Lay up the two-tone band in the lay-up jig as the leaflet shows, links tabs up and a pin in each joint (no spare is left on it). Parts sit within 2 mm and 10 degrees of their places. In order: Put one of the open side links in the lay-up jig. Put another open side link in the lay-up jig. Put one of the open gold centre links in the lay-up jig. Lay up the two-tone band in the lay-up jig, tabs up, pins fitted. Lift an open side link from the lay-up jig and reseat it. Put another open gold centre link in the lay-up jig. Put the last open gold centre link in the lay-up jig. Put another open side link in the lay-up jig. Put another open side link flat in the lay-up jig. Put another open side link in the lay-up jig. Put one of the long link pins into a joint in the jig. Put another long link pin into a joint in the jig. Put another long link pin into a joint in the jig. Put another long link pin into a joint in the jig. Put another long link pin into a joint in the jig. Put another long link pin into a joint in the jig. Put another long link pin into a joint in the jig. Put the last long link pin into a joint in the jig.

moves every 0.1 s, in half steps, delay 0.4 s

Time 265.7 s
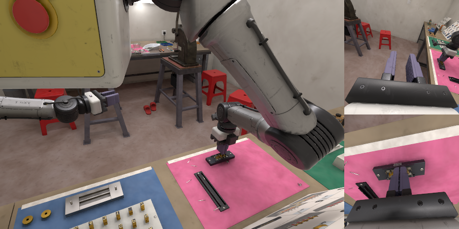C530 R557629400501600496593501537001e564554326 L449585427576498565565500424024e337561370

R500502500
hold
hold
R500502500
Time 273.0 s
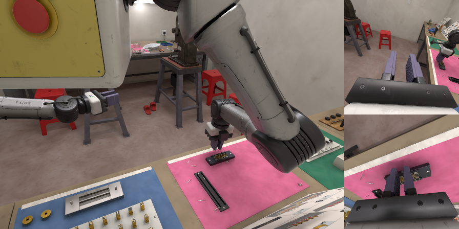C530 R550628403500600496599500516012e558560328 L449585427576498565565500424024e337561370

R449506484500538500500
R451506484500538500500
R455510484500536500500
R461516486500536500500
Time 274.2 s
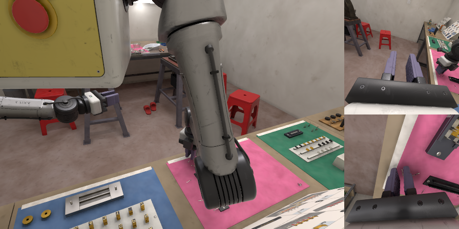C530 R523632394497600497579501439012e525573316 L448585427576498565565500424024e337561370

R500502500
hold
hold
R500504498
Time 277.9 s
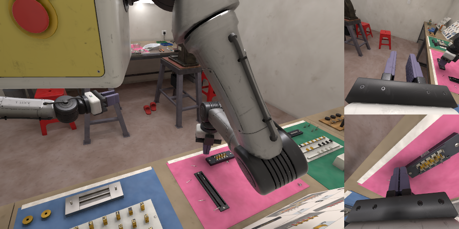C530 R541627396499600497599500489001e549564320 L448585427576498565565500424024e337561370

R526506505500466500500
R512506501500472500500
R504508500500484500500
R500510500
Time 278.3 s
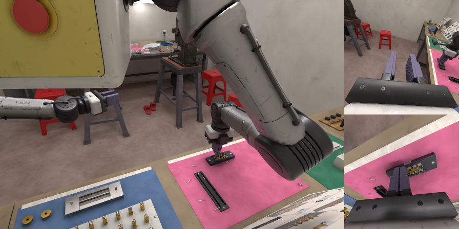C530 R552628398500600496598500518001e559558323 L449585427576498565565500424024e337561370

R500508500
hold
R500502500
hold
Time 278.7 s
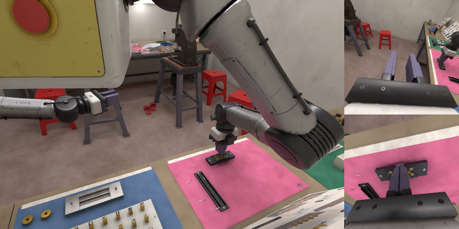C530 R556629399501600496593500537001e564554326 L449585427576498565565500424024e337561370

hold
hold
R500502500
R500504500
R500504500
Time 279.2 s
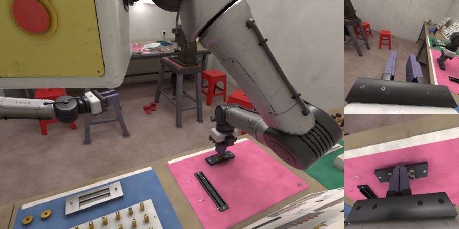C530 R556631400501600496593500537001e563555326 L449585427576498565565500424024e337561370

R500504498
hold
hold
hold
hold
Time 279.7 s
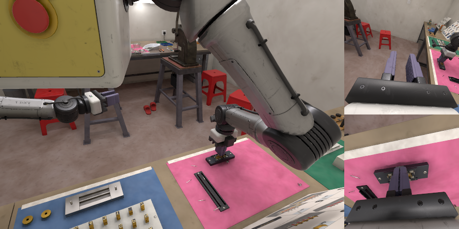C530 R556631400501600496593500537001e563555326 L449585427576498565565500424024e337561370

hold
hold
R500500500500500500514
R500500500500500500511
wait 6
R500492500
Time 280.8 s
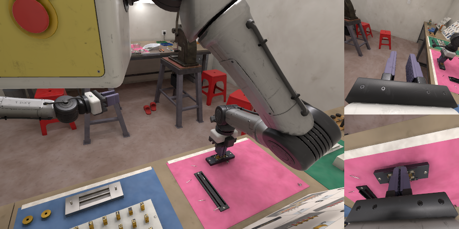C530 R556631399501600496593500537007e563555326 L449585427576498565565500424024e337561370

R500486500500498500500
R496484498500488500500
R490484496500476500500
R474486489500468500500
R455490480500466500500e506492492
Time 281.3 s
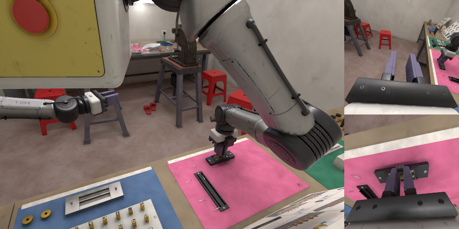C530 R555630399501600496593500537012e563555326 L448585427576498565565500424024e337561370

R445496476500464500500
R439500475500464500500
R441500477500464500500
R441504477500464500500
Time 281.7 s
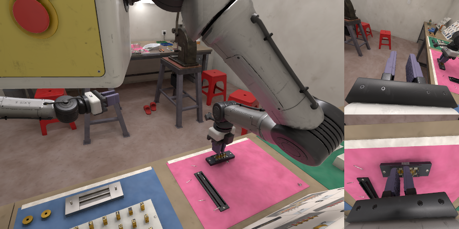C530 R552627398502600497585500553012e566552326 L449585427576498565565500424024e337561370

R441508477500464500500
R441510477500464502500
R447514478500464502500
R459518482500464500500
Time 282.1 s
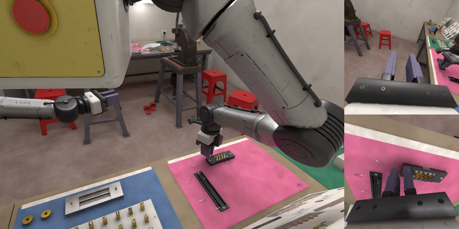C530 R539627394503600497567500574012e566551325 L449585427576498565565500424024e337561370

R475518489500468500500
R492516496500472500500
R500514500500482500500
R502512500e494506500
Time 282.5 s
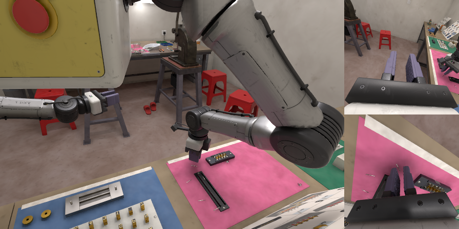C530 R528630390503600498545500589012e565553325 L449585427576498565565500424024e337561370

R500508500
hold
R500502500
hold
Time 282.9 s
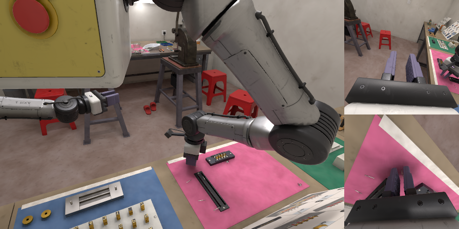C530 R526633389504600499529500596012e565553328 L449585427576498565565500424024e337561370

hold
hold
R502504500
R502508500
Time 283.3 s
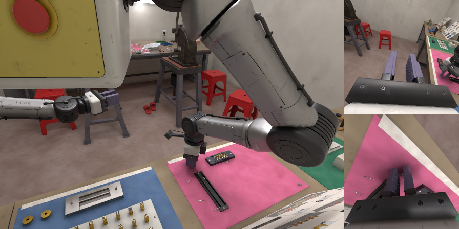C530 R525634389504600499529500596012e564554327 L449585427576498565565500424024e337561370

R500510500
R500508500
R500506500
R500504500
hold
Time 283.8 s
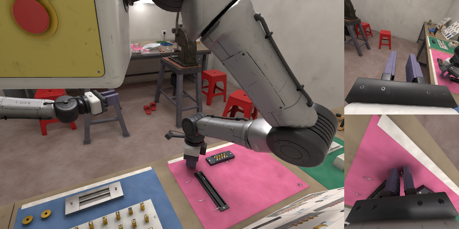C530 R526635389504600499529500596012e564554327 L449585427576498565565500424024e337561370

hold
hold
R500500500500500500497
R500500500500500500507
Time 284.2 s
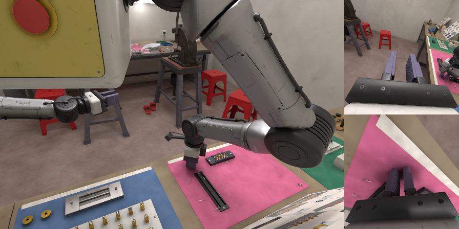C530 R526636389504600499529500596012e564555328 L449585427576498565565500424024e337561370

hold
R500500500500500500507
R500500500500500500497
R500500500500500500497
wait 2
R500500500500500500497
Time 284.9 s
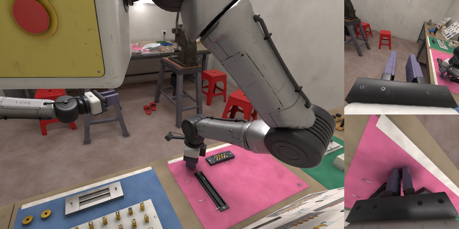C530 R526636389504600499529500596009e564555328 L449585427576498565565500424024e337561370

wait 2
R500500500500500500507
hold
R500500500500500500490
hold
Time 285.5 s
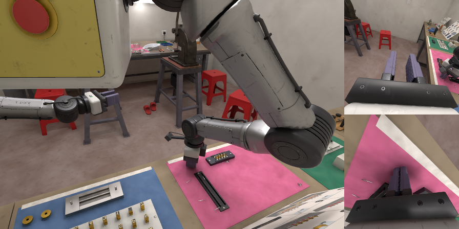C530 R526636389504600499529500596002e564555328 L449585427576498565565500424024e337561370

hold
R500488500500500500507
R500476500500502500490
R502474502500512500500
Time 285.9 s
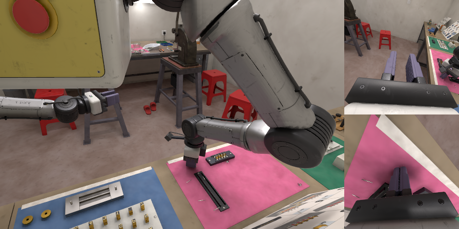C530 R526636389504600499529500596001e564555328 L449585427576498565565500424024e337561370

R506478502500524500500
R518478507498532500500
R535476515498534500500
R549480522500536500500
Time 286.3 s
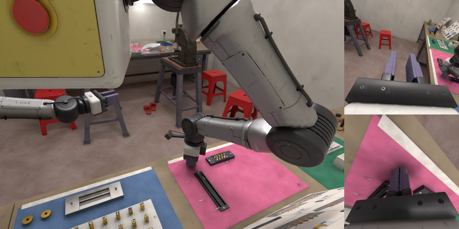C530 R525634389504600499530500596001e565554327 L448585427576498565565500424024e337561370

R555488524500536500500
R557494524500536500500
R557498526500536500500e498500496
R557500526500536500500
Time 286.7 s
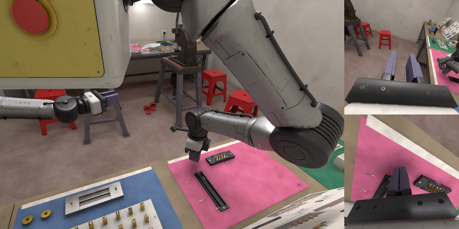C530 R530629390503600497549501587001e565553325 L448585427576498565565500424024e337561370

R555502524500536500500
R551504522500536498500
R545506518500536498500
R529508513500534500500
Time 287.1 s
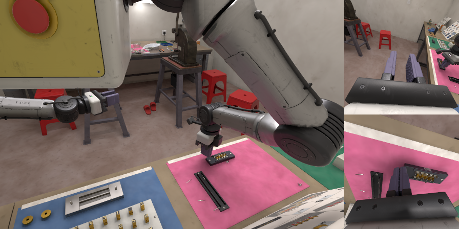C530 R542627395502600497570501571001e566551325 L449585427576498565565500424024e337561370

R514508505500528500500
R506510502502516500500
R502510500
R500508500
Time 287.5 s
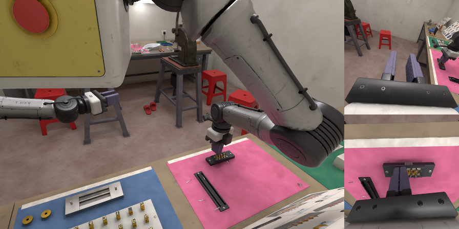C530 R552628398502600496587501549001e565553326 L449585427576498565565500424024e337561370

R500504500
R500502500
hold
hold
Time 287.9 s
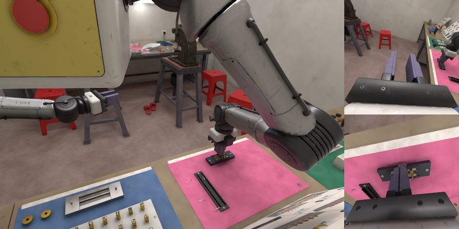C530 R554630399501600497593501537001e563555325 L448585427576498565565500424024e337561370

R500502502
R500504502
R498504500
hold
R500502500
